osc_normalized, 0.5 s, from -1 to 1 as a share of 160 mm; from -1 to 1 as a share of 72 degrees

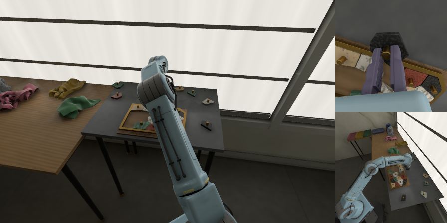R 758 -158 924, 28 -2 -96, -10 -100 0, 12. Base. Head -27 40. Camera 16 146 1446, 68 -35 -64, -45 -89 0

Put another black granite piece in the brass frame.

[-0.566, 0.204, -0.004, -0.003, 0.000, -0.024, 0.81, 0.000, 0.000, 0.000, 0.000, 0.000]
